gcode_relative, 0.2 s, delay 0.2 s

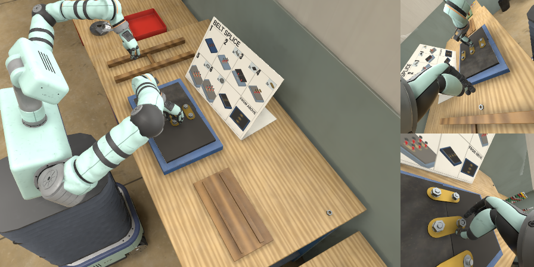R 518 -35 912, 0 0 -100, 70 -71 1, 19, tips 13 17 104, 13 60 105, 6 37 58. L 470 271 1004, -1 1 -100, -42 91 1, 0, tips 11 -49 99, 17 -33 102, 4 -37 102. Base. Camera 290 -717 1887, 25 50 -83, 90 -44 0

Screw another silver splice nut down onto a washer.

T1 G91 G1 X0.0 Y-0.6 Z-0.5 A0.2 B0.5 C14.5 S18.8
